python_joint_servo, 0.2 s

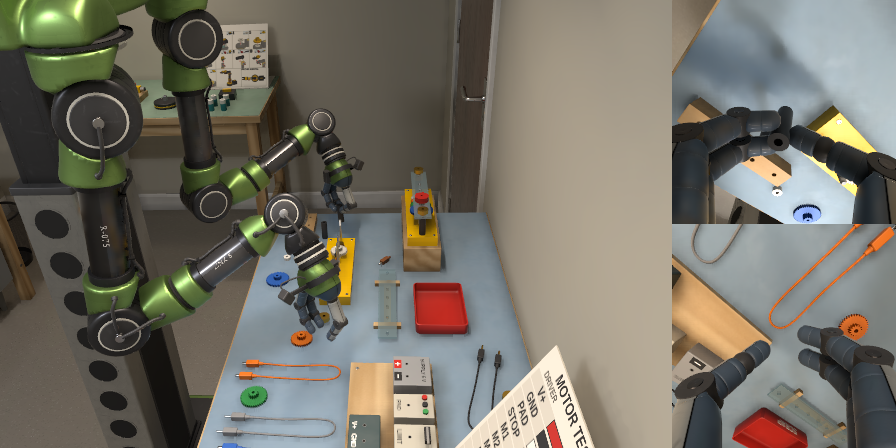R joints -24 -15 134 -36 -97 -128, 373 -163 116, 0 -1 -100, -77 64 -1, 24, tips 0 -21 146, 12 20 146, -12 20 146. L joints 38 -10 122 42 -106 106, 369 354 75, 0 0 -100, 63 -78 0, 6, tips 0 12 129, 12 -11 131, -12 -11 131. Torso joints 596. Base. Camera 499 -1005 851, -9 85 -51, 100 7 -5
right.servo_j([-0.416, -0.255, 2.334, -0.627, -1.692, -2.234])
right.gripper.move(0.024)
right.move_thumb(0.000, -0.021, 0.146)
right.move_index(0.012, 0.020, 0.146)
right.move_middle(-0.012, 0.020, 0.146)
left.servo_j([0.656, -0.166, 2.129, 0.731, -1.846, 1.846])
left.gripper.move(0.006)
left.move_thumb(0.000, 0.012, 0.129)
left.move_index(0.012, -0.011, 0.131)
left.move_middle(-0.012, -0.011, 0.131)
torso.move(0.596)
base.move(0.000, 0.000, 0.000)

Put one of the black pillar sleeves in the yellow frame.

right.move_thumb(0.000, -0.021, 0.145)
right.move_index(0.012, 0.021, 0.146)
left.servo_j([0.641, -0.142, 2.234, 0.740, -1.897, 1.990])
left.gripper.move(0.000)
left.move_thumb(0.000, 0.009, 0.127)
left.move_index(0.012, -0.009, 0.129)
left.move_middle(-0.012, -0.008, 0.130)
